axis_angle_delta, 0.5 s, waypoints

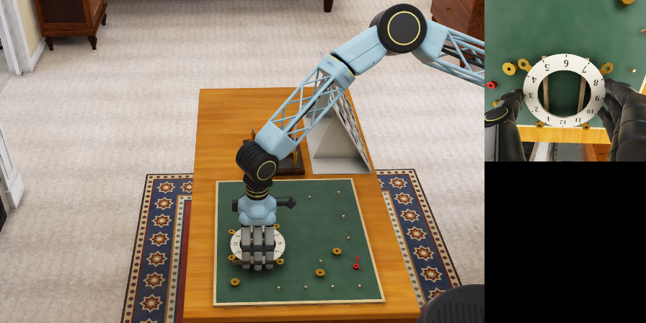R 811 266 52, 0 0 -100, -22 97 0, 146, tips 0 -87 176, 30 77 178, 0 82 179, -30 75 178. Camera 600 1388 1205, 17 -78 -61, -98 -21 -1

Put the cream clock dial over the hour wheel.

position: 0.3 -3.8 4.1; gripper: 13.1; thumb: 0.0 0.8 0.2; index: 0.0 -0.4 0.1; middle: 0.0 -0.3 0.1; ring: 0.0 -0.6 0.1
